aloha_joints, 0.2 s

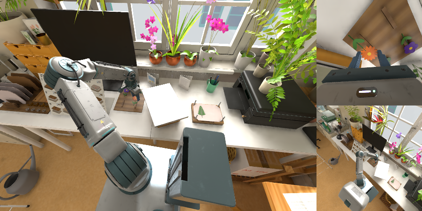R joints 34 60 -55 104 62 49 6, 206 -498 74, -4 -6 -100, 82 -57 0, 49. Torso joints 505. Base. Head -80 53. Camera -64 77 773, 10 -60 -80, -99 -17 0
[0.587, 1.046, -0.967, 1.815, 1.090, 0.860, 0.110, 0.45, 0.505, 0.000, 0.000, 0.000, -1.400, 0.919]

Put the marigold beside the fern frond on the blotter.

[0.554, 0.952, -1.077, 1.825, 0.988, 0.958, 0.133, 0.40, 0.506, 0.000, 0.000, 0.000, -1.400, 0.919]
